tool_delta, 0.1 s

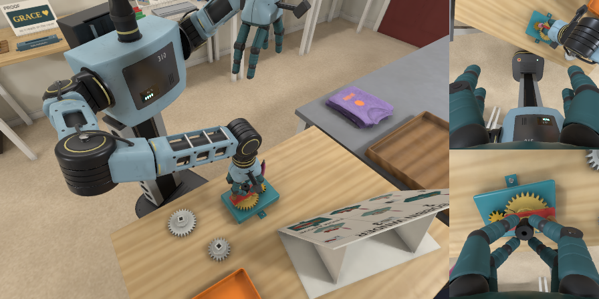R 45 606 383, 7 100 5, -93 8 -37, 11, tips 19 -14 131, 19 14 131, -19 13 131, -19 -14 131. L 70 269 513, 0 100 0, -57 0 -82, 112, tips 19 66 131, 19 -66 131, -19 -66 131, -19 66 131. Base. Camera 1531, -2 75 66, 100 3 0

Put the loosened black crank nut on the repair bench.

R500500500500500571502t500500500i500502500m500500500r500499500 L500500500 B500500500
